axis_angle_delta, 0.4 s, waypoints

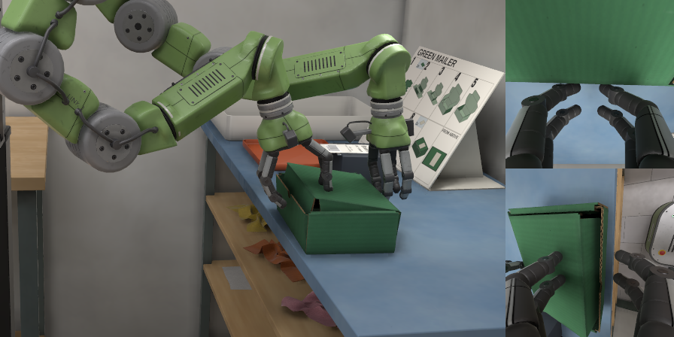R 467 -56 92, 35 2 -94, -94 -4 -35, 70, tips 19 -44 146, 18 42 146, -18 42 147, -18 -44 146. L 657 16 70, 14 0 -99, -4 100 0, 24, tips 19 20 147, 18 -20 146, -18 -20 147, -18 19 146. Base. Camera 162 -1470 531, 15 95 -27, 99 -14 5

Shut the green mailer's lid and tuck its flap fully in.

right position: -0.2 0.0 -1.1; rotation: -0.14 0.97 -0.19 0.2; gripper: 6.8; thumb: 0.0 0.3 0.0; index: 0.0 0.0 0.0; middle: 0.0 0.0 0.0; ring: 0.0 0.2 0.1
left position: -0.1 0.0 -0.1; rotation: 0.32 0.91 -0.26 0.1; gripper: 2.3; thumb: 0.0 0.0 0.0; index: 0.0 0.0 0.0; middle: 0.0 0.0 0.0; ring: 0.0 0.0 0.0
base: 0.0 0.0 0.0
